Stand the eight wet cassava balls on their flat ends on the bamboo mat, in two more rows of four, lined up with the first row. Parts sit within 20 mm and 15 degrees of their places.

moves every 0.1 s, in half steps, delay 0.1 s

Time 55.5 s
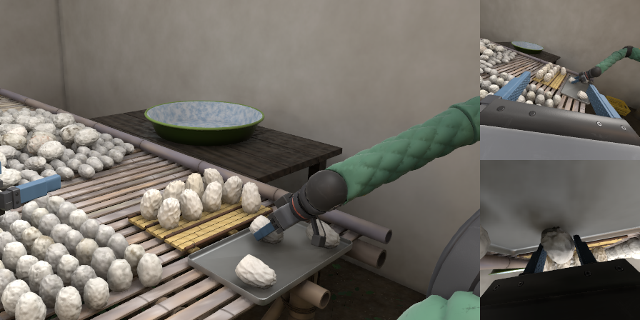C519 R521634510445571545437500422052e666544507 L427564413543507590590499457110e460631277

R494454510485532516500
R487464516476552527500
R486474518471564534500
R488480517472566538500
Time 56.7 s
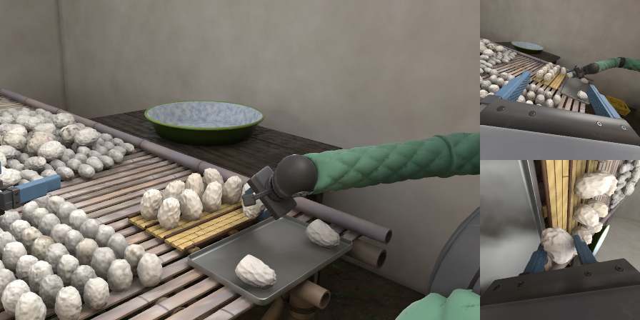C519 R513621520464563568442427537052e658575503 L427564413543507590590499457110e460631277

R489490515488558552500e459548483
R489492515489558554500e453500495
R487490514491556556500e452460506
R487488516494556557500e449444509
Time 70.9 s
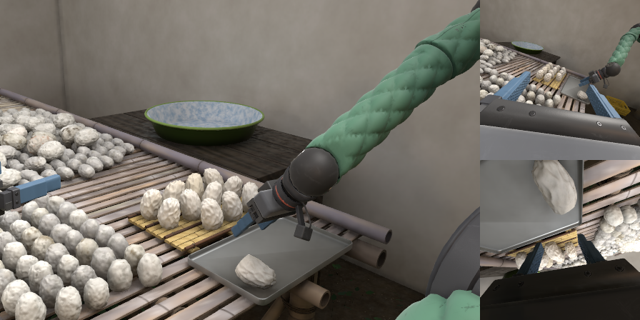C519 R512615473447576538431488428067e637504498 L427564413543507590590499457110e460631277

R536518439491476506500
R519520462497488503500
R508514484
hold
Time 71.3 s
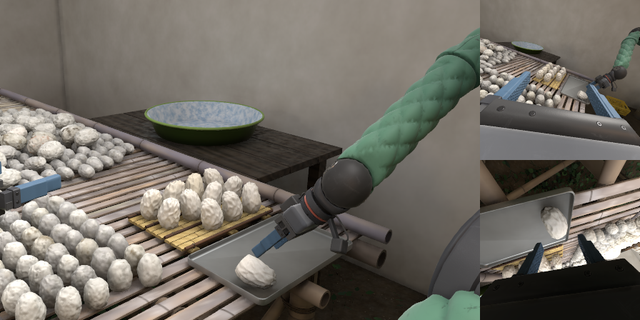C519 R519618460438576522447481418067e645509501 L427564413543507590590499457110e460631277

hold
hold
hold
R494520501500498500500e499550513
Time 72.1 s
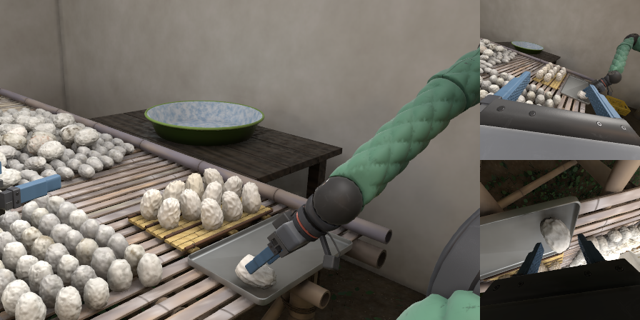C519 R515629461438576520448480417067e644521503 L427564413543507590590499457110e460631277

R492524502
R498512500500500500497
hold
hold
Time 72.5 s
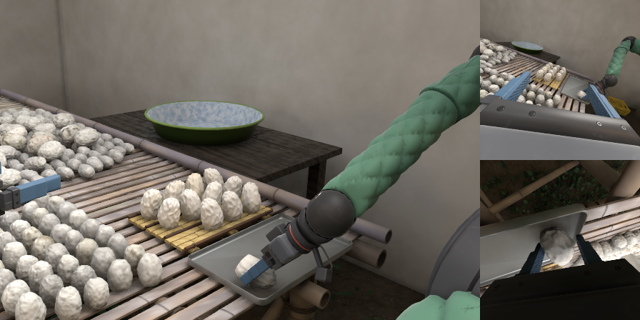C519 R513634462439576521448481417061e641527504 L427564413543507590590499457110e460631277

R502496500500500502497
hold
R502498500500500500497
hold
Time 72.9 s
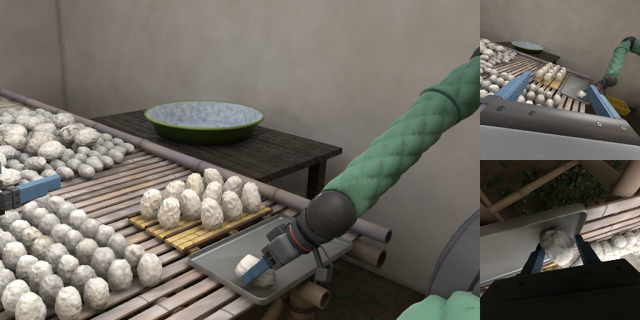C519 R513634462438576521448481417055e642528504 L427564413543507590590499457110e460631277

R502496500500500500497
hold
R502498500500500500497
hold
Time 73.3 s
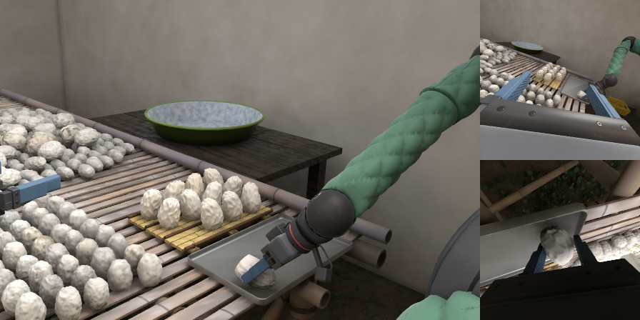C519 R513634462438576521448481417052e641527504 L427564413543507590590499457110e460631277

R504498499500500500497
hold
R502498500500500500497
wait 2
R500476500498502500500
R497454505497508503500
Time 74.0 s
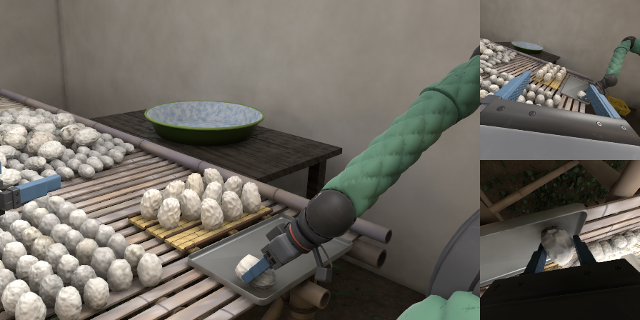C519 R513634462439576520448481417050e642527504 L427564413543507590590499457110e460631277

R483450521488530509500e502500501
R470462536477552514500e497536505
R467472539472564519500e491562506
R473484533470566522500e489578505
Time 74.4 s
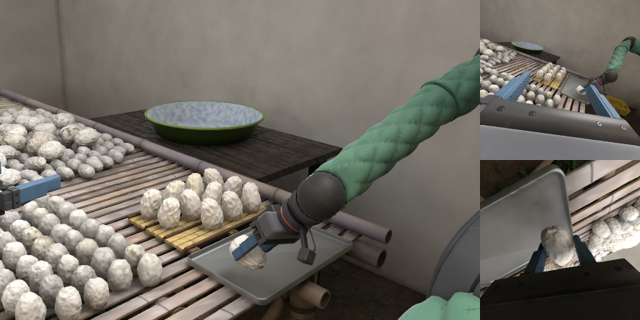C519 R508625468440575528429467438050e643528504 L427564413543507590590499457110e460631277

R477486531471568526500e488586503
R478488528472566530500e490588500 Le496504507
R478486528473564533500e487584497
R478486528476564535500
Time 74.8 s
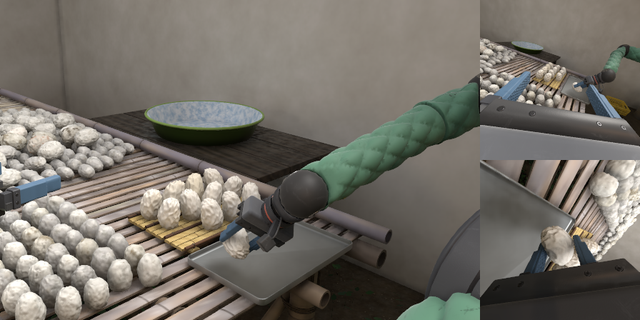C519 R502623475443571542419442489050e642545505 L427564413543507590590499457110e460632277

R478490528476562535500
R478492528475562539500
R479490530478562543500
R478490528478560545500
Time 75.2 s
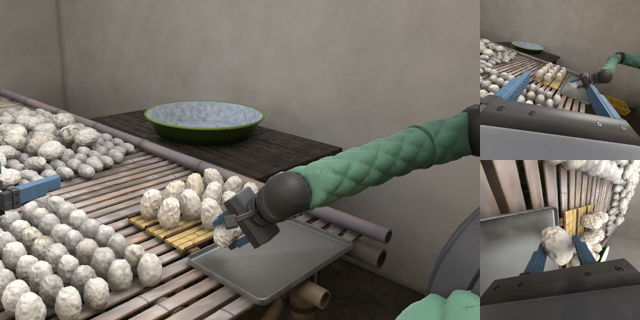C519 R497621482448565555445425537050e639563504 L427564413543507590590499457110e460631277

R476490529479560547500e469580477
R476490529481558548500e467574475
R478490528482556550500e462540481
R478492528482554552500e452488491
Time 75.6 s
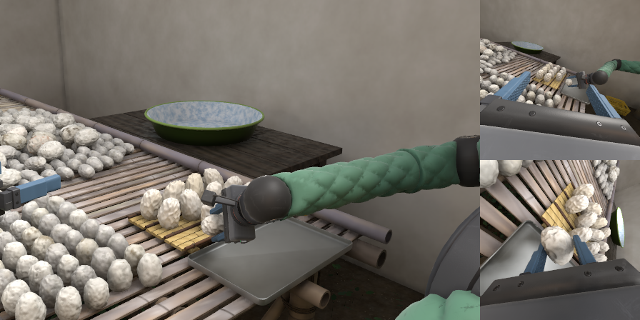C519 R491620488454558567496423564050e635579499 L427564413543507590590499457110e460631277

R478490528484552553500e446452497
R478492526485552555500e441444496
R478492528488550559500e438442493
R478492528488548559500e437444489
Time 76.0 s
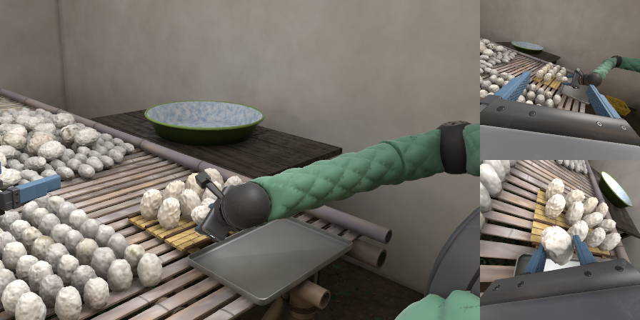C519 R486619495461550577551441563050e625572498 L427564413543507590590499457110e460631277

R478492528487548563500e436448485
R478496528489544563500e435454481
R471504534492540560500e432462476
R468508537494534551500e431474472
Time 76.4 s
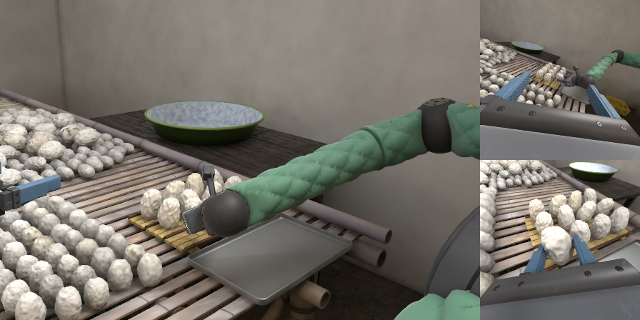C519 R480619502469540586589480541050e613559496 L427564413543507590590499457110e460631277

R479518524496520532500e447484476
R494526508499508513500e460486481
R502514501e479492489
Re490504494
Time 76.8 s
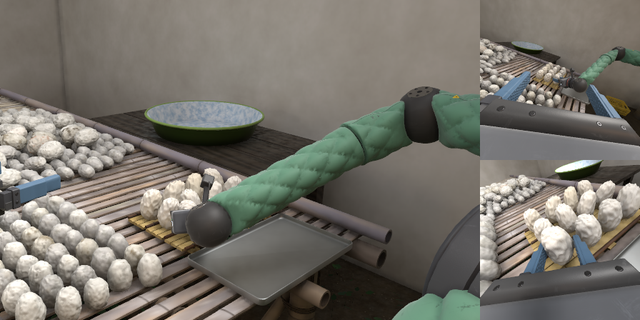C519 R476624507473535589596500529050e602553492 L427564413543507590590499457110e460631277

R503498497
hold
hold
hold
R504506499e484502492
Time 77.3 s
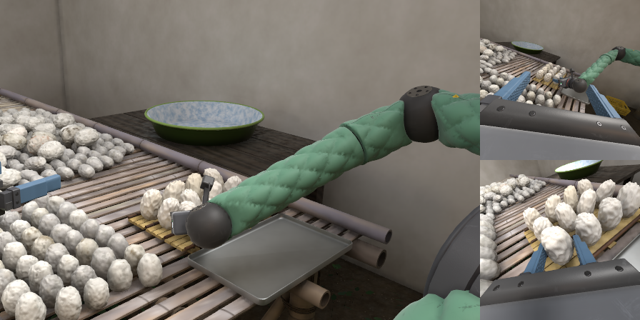C519 R476624506473536589596500529050e602552492 L427564413543507590590499457110e460631277

R504514499e479498489
R502514500e483496490
R502506500499500502500e481496490
R502506500e488502493
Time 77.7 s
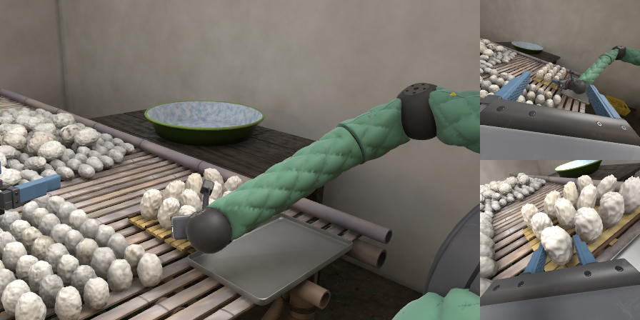C519 R476627506473536589596500530050e600550491 L427564413543507590590499457110e460631277

R502502500
hold
R502502500500500500497
hold
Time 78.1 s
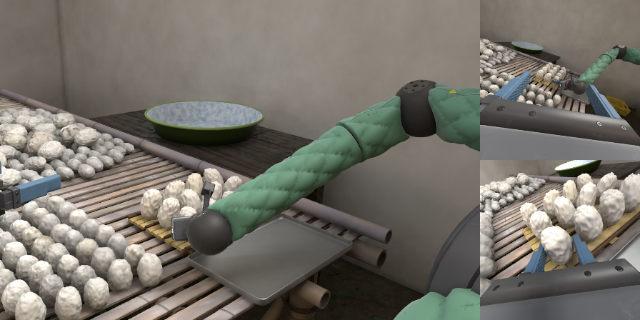C519 R476627506472536589596500529050e599549490 L427564413543507590590499457110e460631277

R502502501
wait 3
R502502501498500500512
R502500501
hold
hold
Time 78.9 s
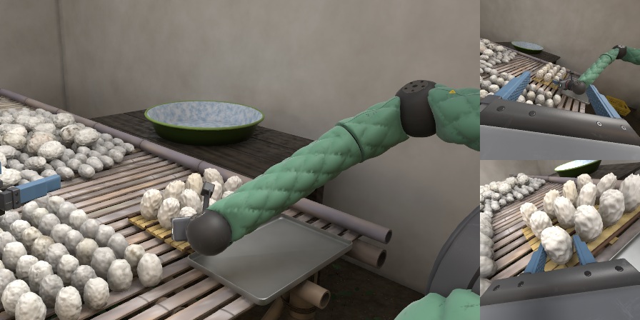C519 R476628506473536589596500529056e599549490 L427564413543507590590499457110e460631277

hold
hold
hold
hold
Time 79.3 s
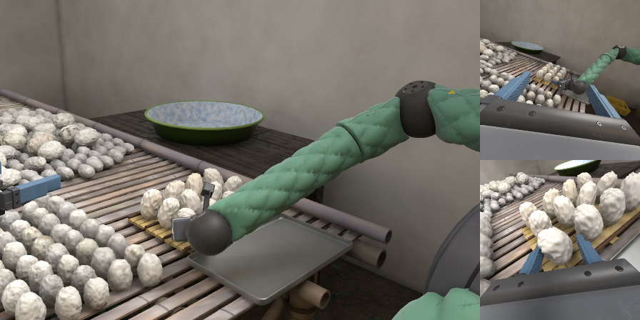C519 R476628507473536589596500529062e599549490 L427564413543507590590499457110e460631277

hold
R505482486e481476490
R509462471e479448489 Le496502509
R515438453e485444491
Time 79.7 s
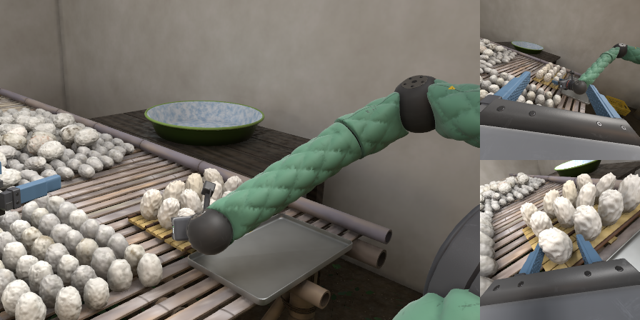C519 R476626505472536589596501529062e598547490 L427564413543507590590499457110e460631277

R521424445495500497500e500452498
R520424450482500494500e514460505
R518430456471500491528e523468509
R515430461467500490500e525466508
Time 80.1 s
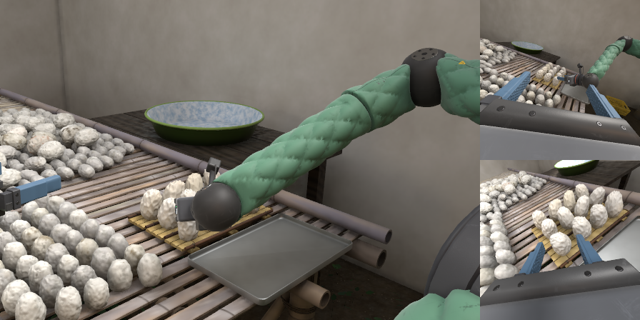C519 R480611493473545585595500530062e600533490 L427564413543507590590499457110e460631277

R514436464469500491500
R509448469480500495500
R507466480491500496500
R505482488
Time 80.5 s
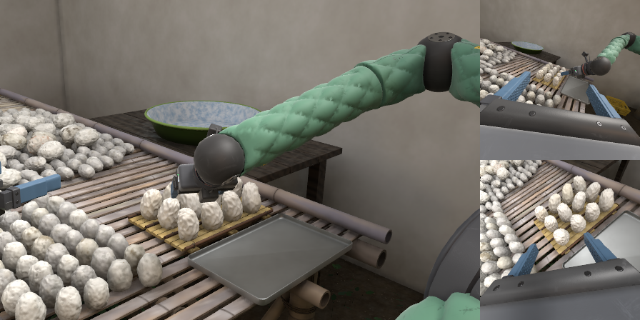C519 R482599486476561576595500530090e606526492 L427564413543507590590499457110e460631277

hold
hold
hold
hold
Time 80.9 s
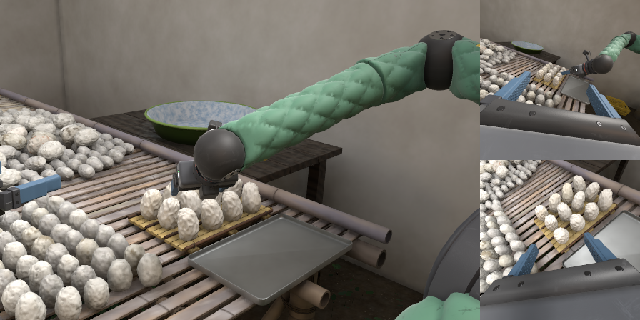C519 R483598485476562575595500530090e606525492 L427564413543507590590499457110e460631277

hold
hold
hold
hold
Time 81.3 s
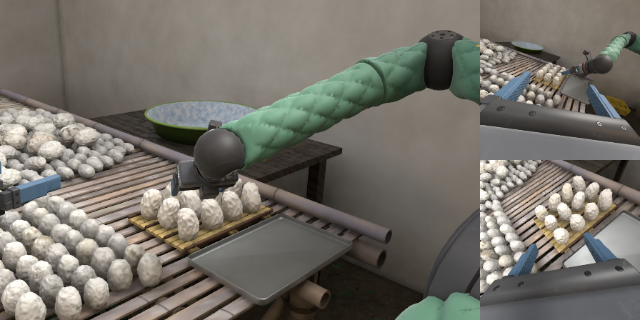C519 R483597485476562575595500530090e606525492 L427564413543507590590499457110e460631277

done
